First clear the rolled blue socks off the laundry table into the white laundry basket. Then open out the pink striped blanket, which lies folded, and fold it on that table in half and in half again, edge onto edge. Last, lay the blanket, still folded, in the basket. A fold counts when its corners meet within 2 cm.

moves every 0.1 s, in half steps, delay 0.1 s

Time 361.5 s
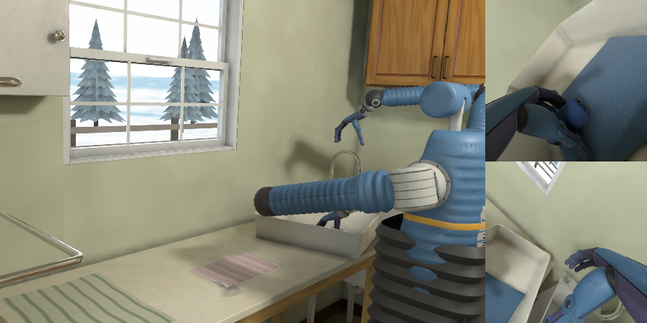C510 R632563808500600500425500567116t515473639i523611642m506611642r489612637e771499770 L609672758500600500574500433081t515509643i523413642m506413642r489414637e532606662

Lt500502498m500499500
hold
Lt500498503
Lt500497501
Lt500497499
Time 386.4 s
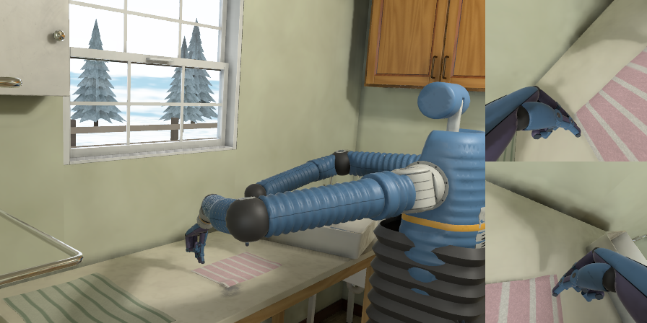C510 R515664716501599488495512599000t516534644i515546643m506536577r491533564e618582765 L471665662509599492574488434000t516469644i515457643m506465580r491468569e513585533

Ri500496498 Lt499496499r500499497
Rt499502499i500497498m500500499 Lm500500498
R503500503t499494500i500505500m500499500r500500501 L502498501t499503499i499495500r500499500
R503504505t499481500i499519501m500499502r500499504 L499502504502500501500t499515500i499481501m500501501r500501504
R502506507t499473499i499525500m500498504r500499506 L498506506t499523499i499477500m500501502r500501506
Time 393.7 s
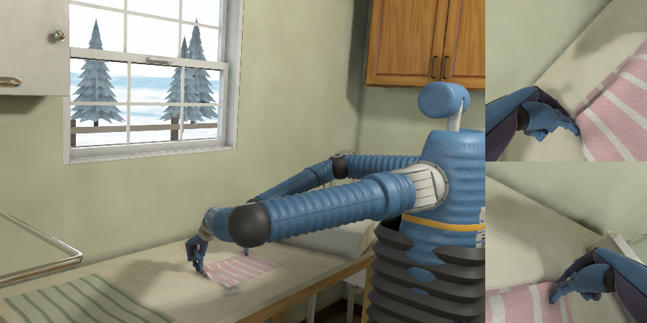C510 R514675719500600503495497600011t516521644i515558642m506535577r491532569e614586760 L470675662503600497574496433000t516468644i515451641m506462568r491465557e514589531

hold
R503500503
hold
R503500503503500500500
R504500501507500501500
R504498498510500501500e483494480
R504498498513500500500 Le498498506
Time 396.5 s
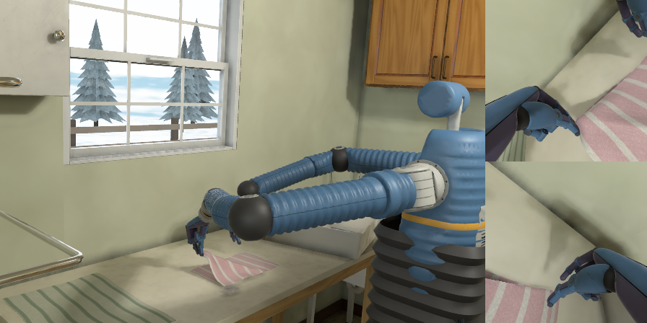C510 R502663717512599490451515586019t517517645i515567642m506534578r491532571e615578762 L470656661504600497574495433000t516467644i515451641m506462568r491465557e515583528

R474494499482472493500e488514484 L504462498
R476496500482474493500 L503476500
R479496500484476494500 L503490500
R484494500489482498500 L504494501
R492494501493488499500
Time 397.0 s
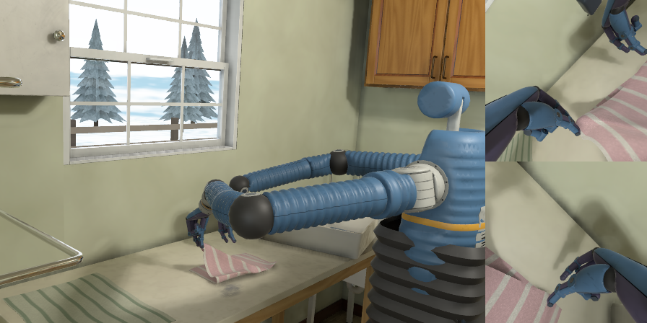C510 R496662716524595479434531568019t517517645i515567642m506534578r491532571e613582760 L470650661504600497574495433000t516467644i515451641m506462568r491465557e516581528

R499496502496494499500
hold
R503496500
hold
hold
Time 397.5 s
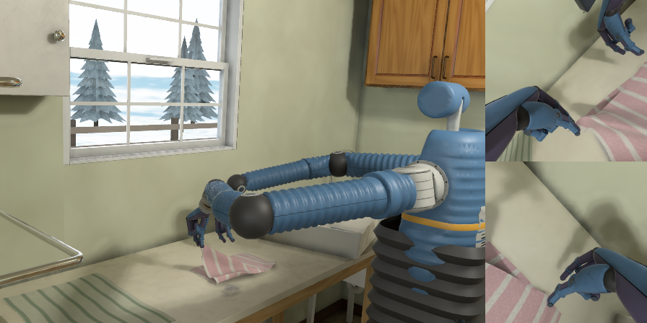C510 R494662716526594477430535563019t517517645i515567642m506534578r491532571e613583759 L470649661504600497574495433000t516467644i515451641m506462568r491465557e516581527

hold
hold
hold
hold
hold
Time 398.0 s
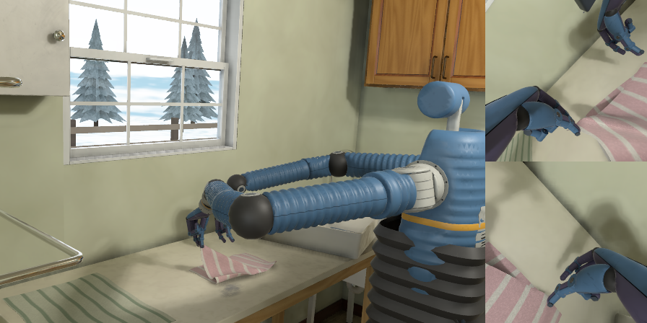C510 R494662716526594477430534563019t517517645i515567642m506534578r491532571e613583759 L470650661504600497574495433000t516467644i515451641m506462567r491465557e516581527

hold
R506498500503506503500t498496500i499503500 L495498506
R507500498505512504500t498493499i499506500 L488498514e491498516
R511502496509520505500i500506500 L486500517
R512502495510526506500 L484498515
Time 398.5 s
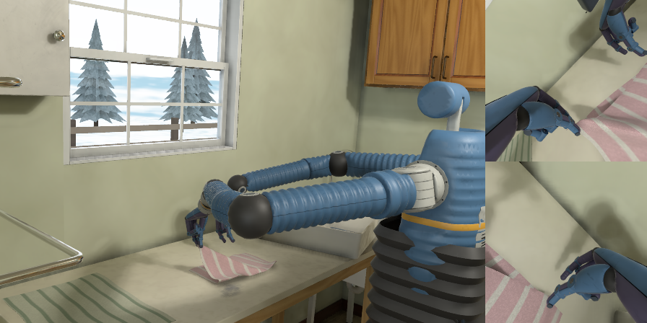C510 R495663716523595477432532566023t516514645i515570642m506534579r491532571e613583760 L469650662504600497574495433000t516467644i515451641m506462567r491465557e515581529

R514502493510528506500e485494484 L484500515
R514504493513530506500 L487498515
R514504493513530506500 L494498510
R514506493512530508500 L500496503502500501500
R512504495512530508500
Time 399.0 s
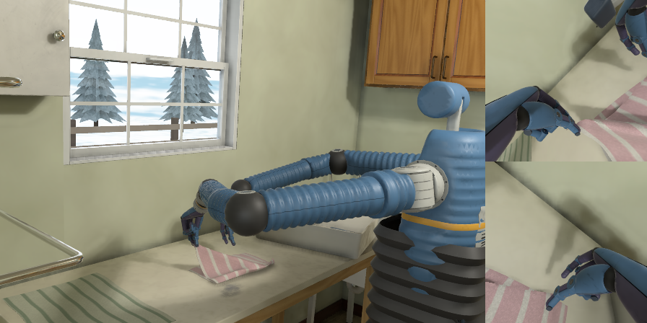C510 R497665715513598483450521584027t516512644i515573642m506534579r491532571e612580759 L465651666504600497574495433000t516467644i515451641m506462567r491465557e513581533

R512504492513528506500e486522477
R512504492512526505500e484538476
R511506494509524505500e493552481
R508502497507518504500e494546482
R507500498506512502500e492532482
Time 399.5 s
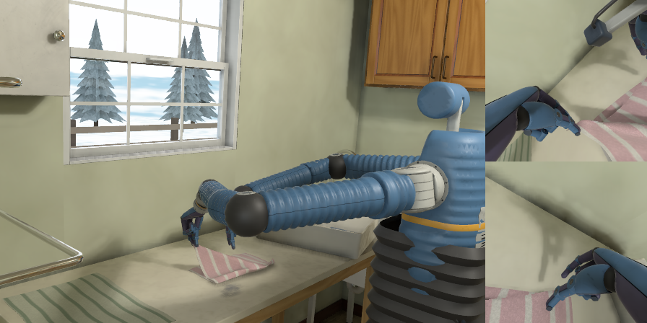C510 R499667714503600491472510596027t516512644i515573642m506534579r491532571e611587756 L465651666504600497574496433000t516467644i515451641m506462567r491465557e513582533

hold
hold
hold
hold
hold
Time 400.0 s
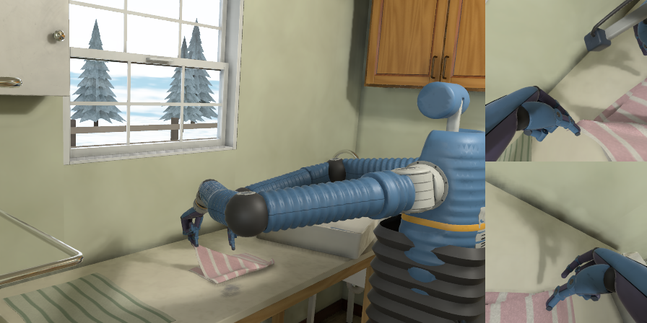C510 R499667714502600493477507597027t516512644i515573642m506534579r491532571e611590755 L465651666504600497574496433000t516467644i515451641m506462567r491465557e513582533

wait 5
R516514500500498500500
R527530499
R527532499497498500500
R517522502 Li502509497
R510516501
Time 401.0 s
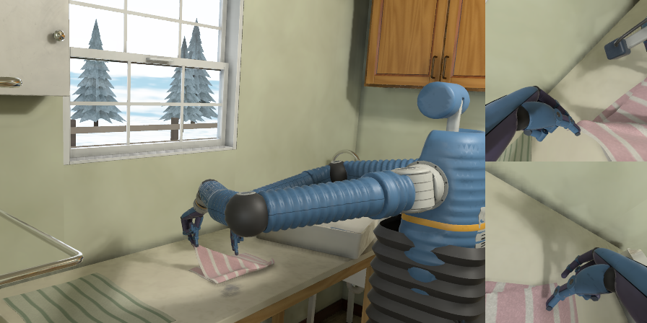C510 R503673714502600492476508597027t516512644i515573642m506534579r491532571e613593757 L465651666504600497574496433000t516467644i515451641m506462567r491465557e513582533

R504514498
R501508498 Lt499489499
hold
hold
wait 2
R503502497t498500500
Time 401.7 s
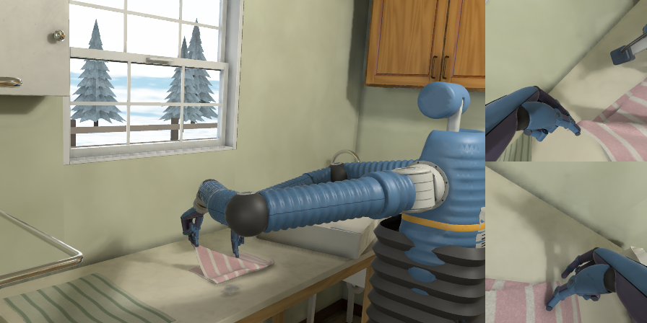C510 R503676714502600493476508597027t516511644i515573642m506534579r491532571e613595757 L465651666503600497574496433000t517467644i516451642m506462567r491465557e513582533

R504500495t499504500i500496500
R505500494t499505500
R504500493t499505500
R504500493i500496500
R505500494t499503500i500498500
Rt499507501i500494499m500499498r500500497
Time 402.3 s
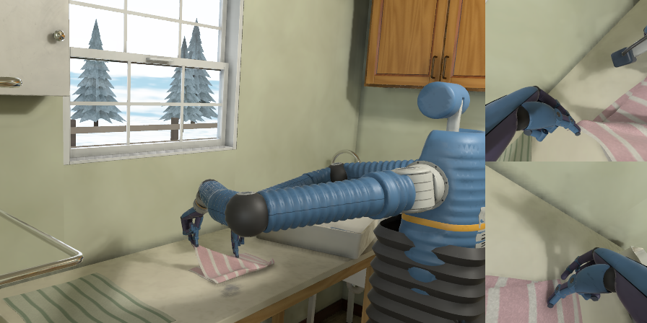C510 R503676713502600492476508597021t516516644i515569642m506535579r491532571e613595757 L465651666504600497574496433000t517467644i516451642m506462567r491465557e513582533

Rt499511501i501490498m500500496r500500496
Rt499512501i501490498
Rt499498499i500503501m500500502r500500502
R503500500t499495499m501499504
Rt498494499r500500503
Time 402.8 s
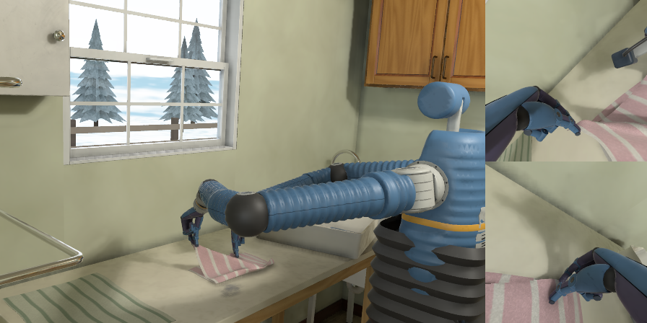C510 R504675712502600492476509597011t516521645i516560640m506536577r491531567e613596757 L465651666503600497574496433000t517467644i516451642m506462567r491465557e513582533

Rt498495500m500499501
Rm500499501 L503496500
Ri500501501
Rt498499499
hold
R504498498504500501500
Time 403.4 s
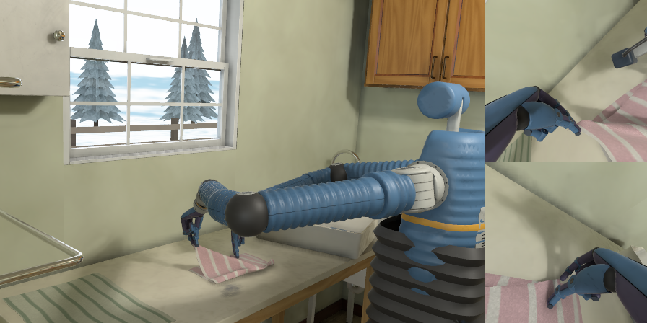C510 R504676712502600492476508597020t516515644i515565642m506534579r491532570e613596757 L465651666503600497574496433000t517467644i516451642m506462567r491465557e513582533

R504498498509498502500t497500499
R504496495513498503500
R504494495516500503500e487508478
R504496498511502502500t497500500
hold
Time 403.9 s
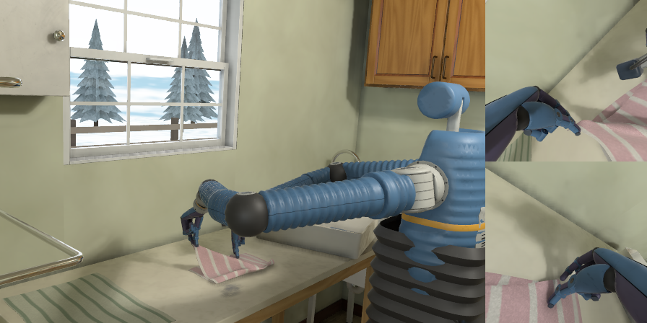C510 R504675711500600500475500597020t515516644i515566643m506535579r491532570e612595755 L465651666504600497574496433000t517467644i516451642m506462567r491465557e513582533

R503498503502500501500t497500500
R503498500
Rt497502500
R503498500500496500500t497499499i500502499
R500500503498486499500t497495499i500505500
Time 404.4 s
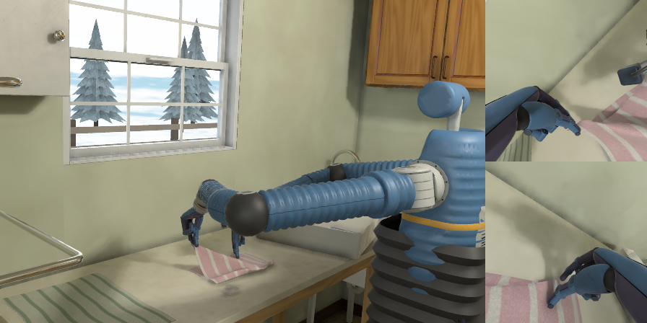C510 R504675712499600502476498597020t515515644i515566643m506535579r491532570e612595755 L465651666503600497574496433000t517467644i516451642m506462567r491465557e513582533

R499500504498480499500t497494499i500505500
R500500506497486500500t497494499
R502500504496494499500t497495499
R502500504494498498500t497495499
R502500504491500498500
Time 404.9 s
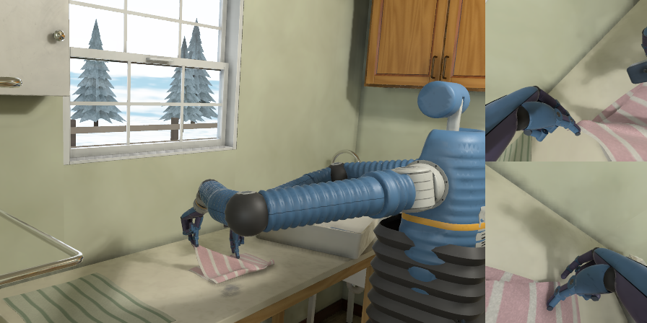C510 R503675712500600500466500594026t515512644i515571642m506534579r491532570e613595757 L465651666503600497574496433000t517467644i516451642m506462567r491465557e513582533

R503502503490500496500
R502502501490500496500
hold
R503502500496500499500t498498499
Rt500501500
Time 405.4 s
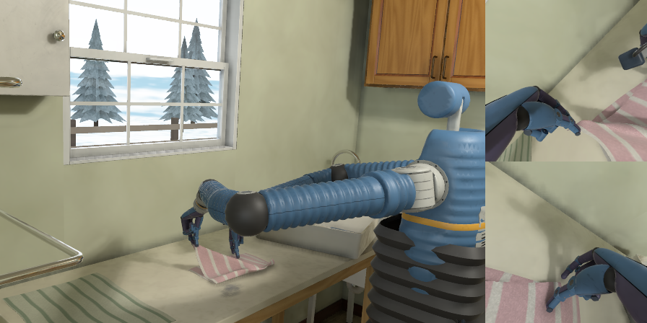C510 R503676713503600492466508594028t514510644i515571642m506534579r491532570e615597758 L465651666503600497574496433000t517467644i516451642m506462567r491465557e513582533

hold
R504502498
R505502497t499503500i500497500
R507502492t499505500i500496500
R506502490t499505500
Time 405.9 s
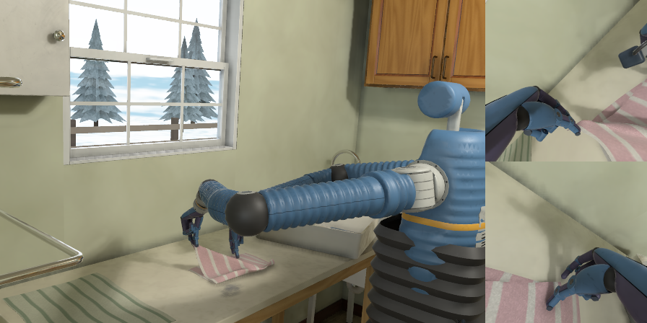C510 R503675713503600492466509594025t516513644i515571642m506534579r491532570e615597758 L465651666504600497574496433000t517467644i516451642m506462567r491465557e513582533

R506500490496500499500t499505500i500496500
R507500492t499505500i500496501
R505500494t499505500i500496501
R507500492503500500500t499505500i500496501
R508498491509500502500t498505500i500495500
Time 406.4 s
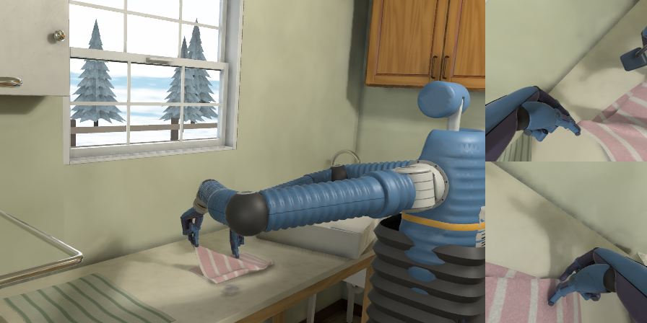C510 R503675711503599490466510594016t516519644i515565642m506535579r491532570e615597758 L465651666503600497574496433000t517467644i516451642m506462567r491465557e513582533

R508498488510500504500t498505500i500494500e486492485
R506496490510500504500t498505500i500494500
R507498492503498500500t499504500i500494500
R505496494493500496500t499504500i500494500
R505496497487500497500t499504499i500493499
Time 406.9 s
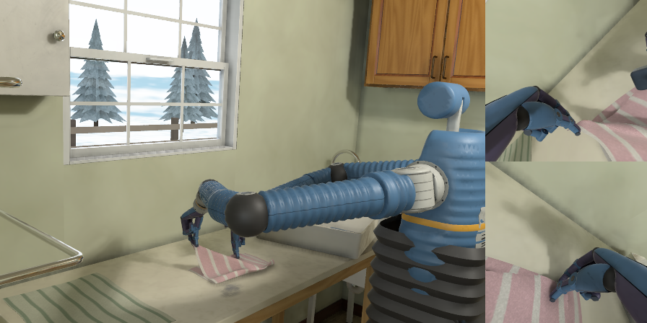C510 R504675709502600496466505594006t516525645i515558643m506535579r491532570e613595757 L465651666504600497574496433000t517467644i516451642m506462567r491465557e513582533

R505496497487500497500i500494499
Rt498504499i500494499m500499501
R504494495500500500500t498505500i500495500
R504494495504500501500t499505499i500496500
R504496495506500502500i500495500
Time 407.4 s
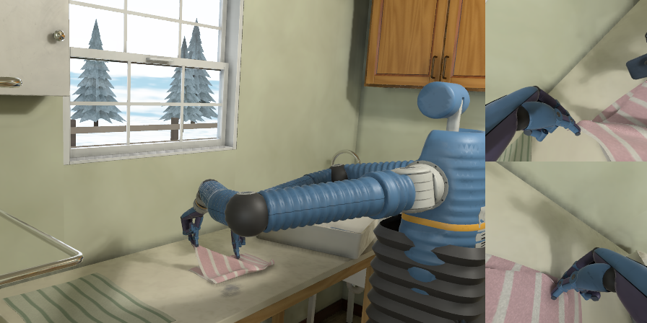C510 R505675707504599490466511593000t516529644i515549642m506535579r491532570e614597758 L465651666503600497574496433000t517467644i516451642m506462567r491465557e513582533

Rt499505499i500495500
R503496500t498505500i500494500
Rt499505499i501493499
Rt499503500i501495498
Rt499508500i501491496m500499499r500500499
Rt499512499i502487493m500500496r500500496
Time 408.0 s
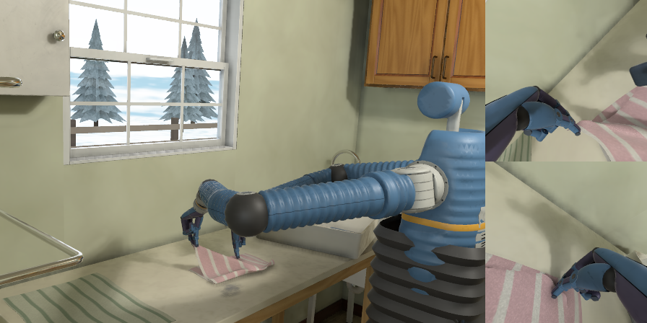C510 R505675707503600492466509594000t516531644i515547644m506535580r491532570e614597758 L465651666504600497574496433000t517467644i516451642m506462567r491465557e513582533

Rt499514499i502486493
Rm500500496r500500496
Rm500500496r500501496
hold
Rr500501497
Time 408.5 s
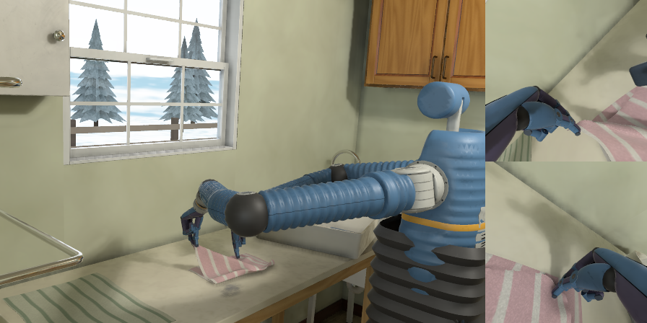C510 R505675707503600492466509594000t516532644i515545643m506537577r491532564e614597757 L465651666504600497574496433000t517467644i516451642m506462567r491465557e513582533

R503490500m501500496r500501497
R504472498r500501497
R504454495r500501497
R504448495m500500496r500501497e491474495
R505456497r500502498
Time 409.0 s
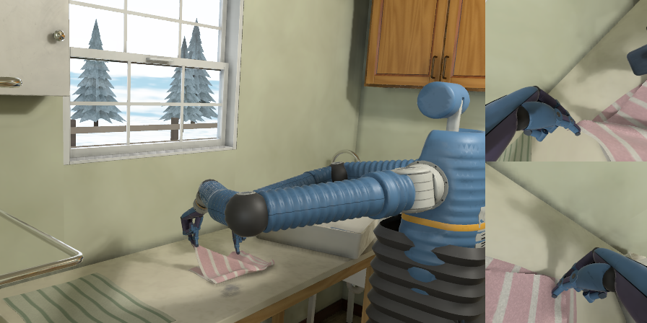C510 R505669706503600492466509594000t516532644i515545643m507537576r491534559e614595758 L465651666504600497574496433000t517467644i516451642m506462567r491465557e513582533

R504474498
hold
Rm500500496
hold
hold
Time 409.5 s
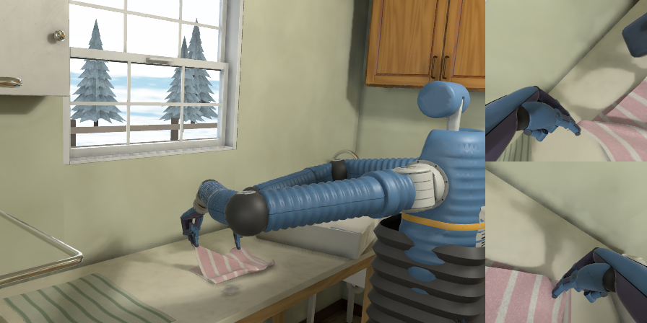C510 R505665706503600492466509594000t516532644i515545643m506537575r491536558e614591759 L465651666504600497574496433000t517467644i516451642m506462567r491465557e513582533

hold
hold
hold
hold
hold
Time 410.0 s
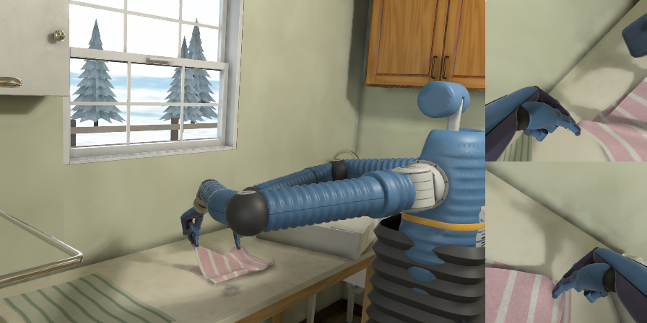C510 R505665706503600492466509594000t515532644i515545643m506537575r491536558e614591759 L465651666503600497574496433000t517467644i516451642m506462567r491465557e513582533

hold
hold
hold
Rm501500496
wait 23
Rm500500496
hold
hold
hold
hold
hold
hold
hold
hold
hold
hold
hold
hold
hold
hold
hold
hold
hold
hold
R504492498 L504492498
R509474492 L508476491498500499500
R517454486500498500500 L514460481
R522440484 L518448476497500497500
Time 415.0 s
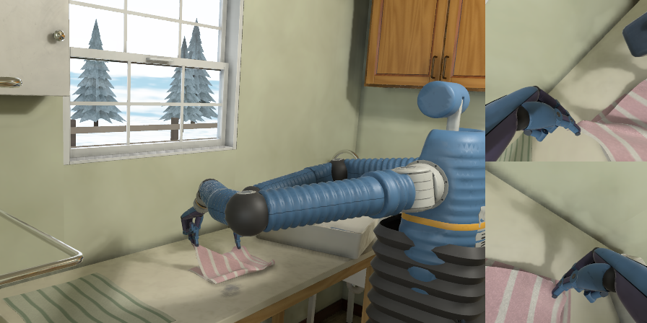C510 R506663705503600492466509594000t516532644i515546643m506538574r491536558e614590759 L465649665504600497574495433000t517467644i516451642m506462567r491465557e513581532

R526434485498498499500e499472504 L519446475
R527430487e499468504 L519446475497500497500
R528426490e502466507 L522448474
R529426491498498499500e503466508 L522448474497500497500
R533426492e506468511 L524448473
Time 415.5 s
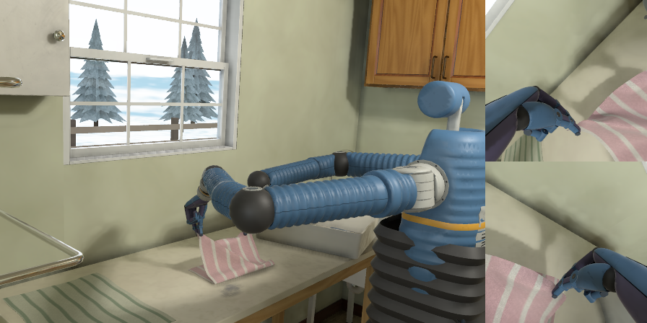C510 R511647702503600491464509593000t516532644i515546643m506538574r491536558e616582762 L469636658506600495574493434000t517467644i516451642m506462567r491465557e516577526

R536424492e508466512 L525448471497500497500i501510496
R539422489498498499500e508460509 L529446470498500496500e512486476
R544416483e508428507 L533440465497500495500e514480475
R548406478e507388501 L537428460495500496500
R552414471498498499500e510390498 L544434456494500495500
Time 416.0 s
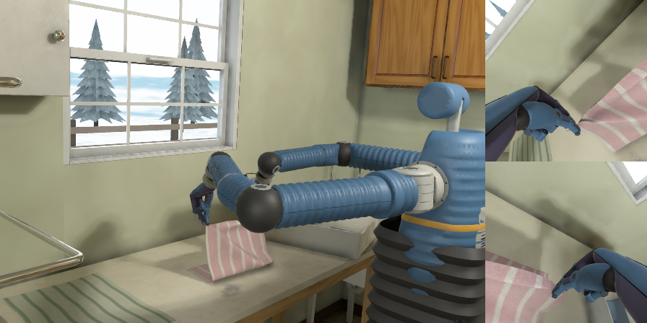C510 R520627699503599490463510592000t516532644i515546643m506538574r491536558e619569767 L476623650508599493574489434000t517467644i515451642m506462567r491465557e520573519

R552416468e511390491 L546432456495502493500t499489499
R549418465e507404485 L544428456
R548424463497500497500e509416484 L545430457495500496500
R548428460497498497500e508418478 L544432456494500495500
R547428458e507426477 L545430457494500495500
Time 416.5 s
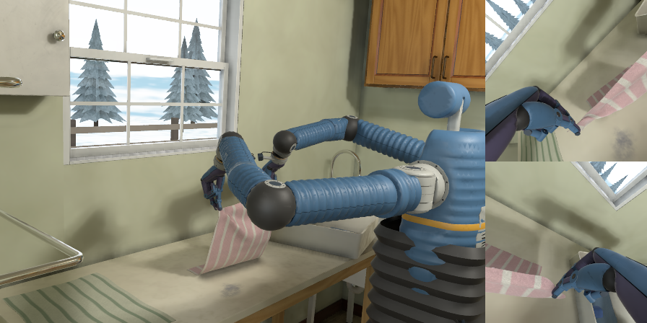C510 R533606690504599490462511592000t516532644i515545643m506538574r491536558e623541766 L487606638512599490573484434000t517467644i515451642m506462567r491465557e526569510

R546430456498498499500e509414468 L546430456497500495500
R546432456e509420468 L546430456497500495500
R546430456m500500496e507442474 L545430454495500496500
R546432456498498499500e509440471 L545432457494500495500
R545434457e516424463 L544432459
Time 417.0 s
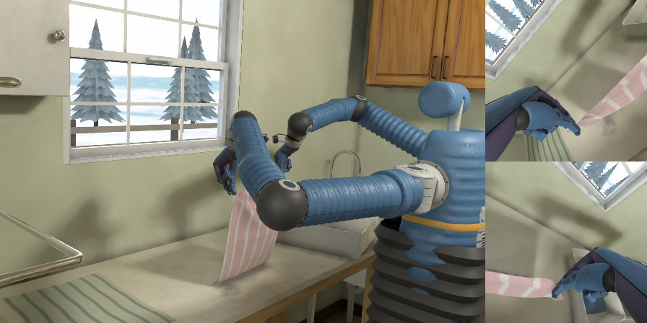C510 R545588678504599489461512591000t516532644i515545643m506538574r491536558e628520761 L499589626516598486573479434000t517467644i515451642m506462567r491465557e532567503

R543436460498498499500e513436466 L541436462495500496500
R533450468m500500496e504466477 L533450468495500496500
R523466480497498497500e499486486 L523466480
R512482492e495496490 L512480492
Re492502493
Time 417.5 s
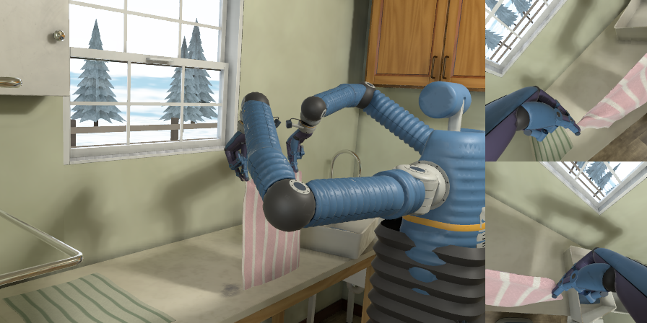C510 R554576669505599488460513591000t516532644i515545643m506538572r491536558e632507755 L507576617518597484572476435000t517467644i515451642m506462567r491465557e534566499

hold
hold
R504496498
hold
hold
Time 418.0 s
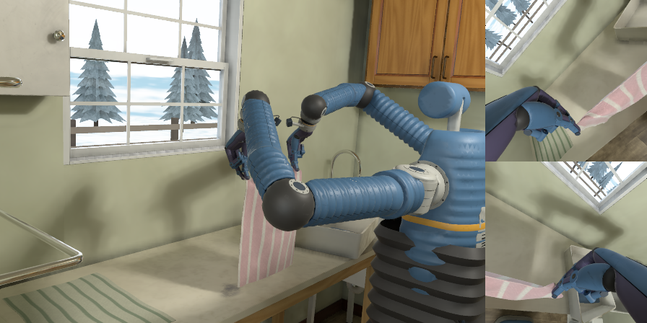C510 R554575669506599487459514590000t516532644i515546643m506538572r491536558e632506755 L508575617519597483572475435000t517467644i515451642m506462567r491465557e534566499

hold
L504496501
hold
hold
hold
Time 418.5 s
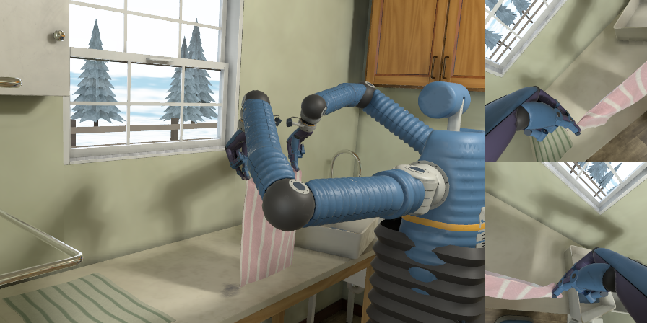C510 R554575669506599487459514590000t516532644i515546643m506538572r491536558e632506755 L508575617519597483572475435000t517467644i515451642m506462567r491465557e534566499

hold
hold
hold
hold
hold
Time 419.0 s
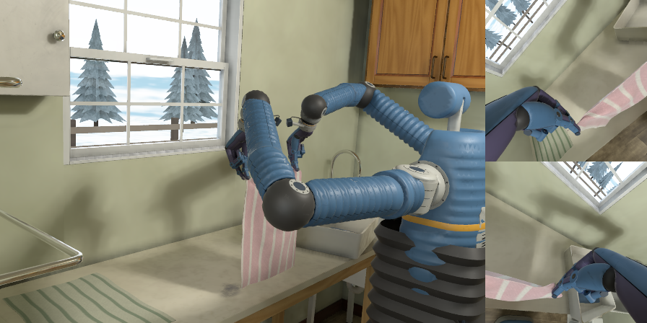C510 R554575669506599487459514590000t516532644i515546643m506538572r491536558e632506755 L508575617519597483572475435000t517467644i515451642m506462567r491465557e534566499

hold
hold
hold
hold
Rm501500497
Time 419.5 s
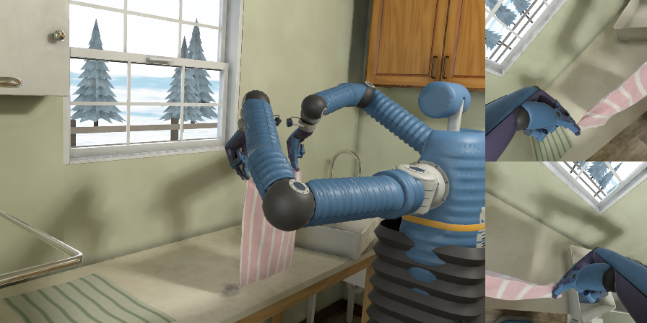C510 R554575669506599487459514590000t516532644i515546643m506538571r491536558e632506755 L508575617519597483572475435000t517466644i515451642m506462567r491465557e534566499

hold
hold
Rm500500497
hold
hold
